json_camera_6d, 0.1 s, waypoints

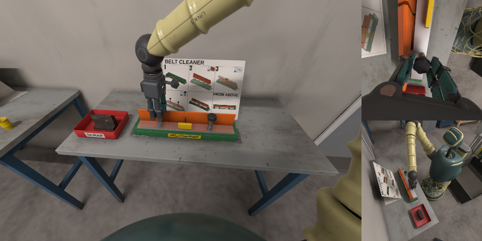R -92 -35 552, -1 75 67, -25 64 -72, 37. Camera 1286, 0 -75 -67
{"arm": {"position": [-0.092, -0.035, 0.552], "rotation": [0.969, 0.172, -0.179, -0.248, 0.644, -0.723], "gripper": 0.037}}

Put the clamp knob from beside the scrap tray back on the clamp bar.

{"arm": {"position": [-0.091, -0.034, 0.551], "rotation": [0.974, 0.151, -0.168, -0.225, 0.649, -0.727], "gripper": 0.028}}
